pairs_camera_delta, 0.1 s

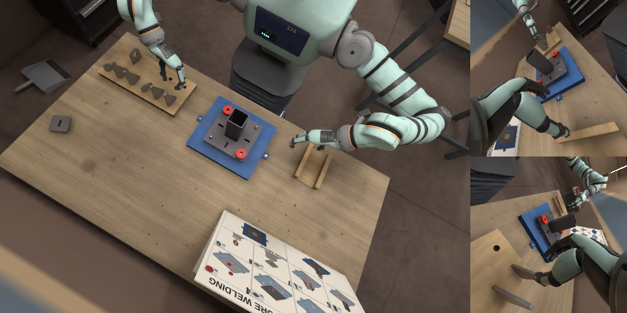R -195 -230 651, -26 54 80, 86 50 -5, 34, tips 13 16 104, 18 62 105, 3 63 105. L 216 -33 641, -12 30 95, 98 19 7, 70, tips 13 2 105, 18 -81 106, 3 -81 105. Base. Camera 690, 12 -30 -95

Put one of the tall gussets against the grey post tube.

R: position x=-4 y=+10 z=+14 rotation rx=-0.1 ry=+0.0 rz=-0.1 grip=-7 thumb thumb_x=+0 thumb_y=+4 thumb_z=+0 index index_x=+0 index_y=-5 index_z=+0 middle middle_x=+0 middle_y=-5 middle_z=+0 | L: position x=+0 y=+0 z=+0 grip=+1 index index_x=+0 index_y=+0 index_z=+0 middle middle_x=+0 middle_y=+0 middle_z=+0 | base forward=+0 left=+0 turn_left=+0.0
